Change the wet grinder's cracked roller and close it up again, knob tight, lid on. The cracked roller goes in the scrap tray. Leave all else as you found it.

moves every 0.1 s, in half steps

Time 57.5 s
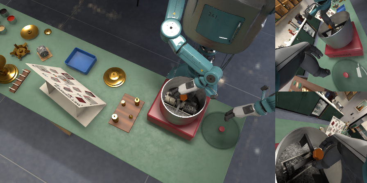C567 R553779360500600500400500496057t515511624i521582625m504583626e532717415 L611772330500600500599500515055t515489625i521418626m505418626e693729372

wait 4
R502500498
hold
hold
hold
Rt500505500i500497500m500496500
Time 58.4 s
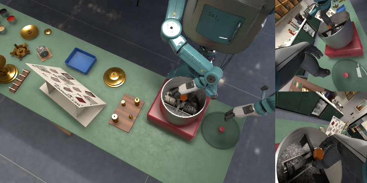C567 R553780359500600500400500496057t515511624i521582625m504583626e533717415 L611772330500600500599500515055t515489625i521418626m505418626e693729372

Rt500507500i500495500m500495500
Ri500495500m500495500
Rt500505500i500495500m500494500
Rt500504500i500495500m500494500
Ri500495500m500494500
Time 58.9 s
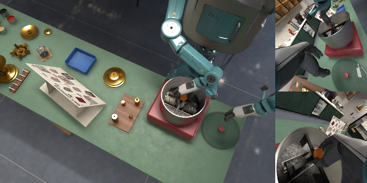C567 R553780359500600500400500496040t515519624i521575625m504574626e533717415 L611772330500600500599500515055t515489625i521418626m505418626e693729372

Rt500503500i500495500m500494500
Rt500504500i500495500m500494500
Rt500499500i500495500m500494500
Rt500507499i500495499m500497499
Rt502522495i499487497m500493497
Rt503536488i499480493m501489495
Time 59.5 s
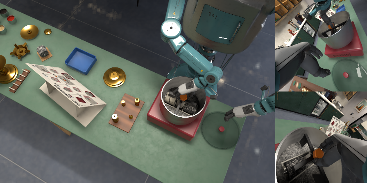C567 R553780359500600500400500496034t515521624i521570625m504569626e532717415 L611772330500600500599500515055t515489625i521418626m505418626e693729372

Rt504537486i499478492m501488495
Rt503537486i499476492m501485495
Rt502533488i499478493m500486495
Rt501526492i499483495m500489496
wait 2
R500500500500498500500
R500500500502492500500
R500500500500484500500
